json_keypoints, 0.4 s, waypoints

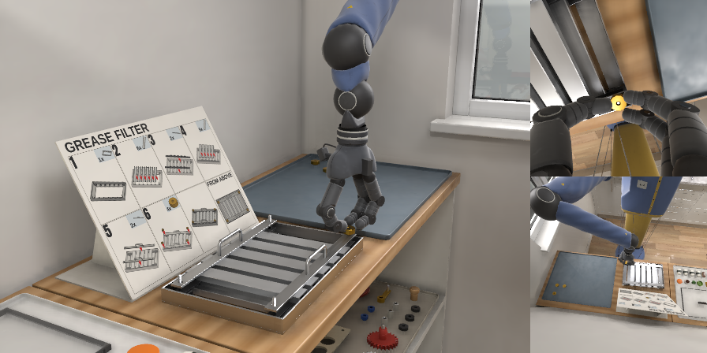R 549 -61 50, 1 0 -100, -30 -95 0, 15, tips 0 -21 159, 15 16 161, -15 17 160. Base. Camera 56 973 488, 54 -80 -28, -83 -56 -1
{"arm": {"points": [547.7, -60.6, 170.4, 553.8, -43.8, 50.5, 543.3, -77.3, 50.4], "thumb": [0.0, -21.3, 158.7], "index": [15.2, 16.2, 161.1], "middle": [-15.2, 16.6, 160.1]}, "base": [0.0, 0.0, 0.000]}

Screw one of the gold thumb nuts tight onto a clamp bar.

{"arm": {"points": [546.7, -59.7, 171.3, 556.5, -54.9, 51.3, 538.3, -64.6, 51.2], "thumb": [0.0, -13.9, 154.6], "index": [15.2, 9.6, 158.0], "middle": [-15.2, 9.1, 156.2]}}
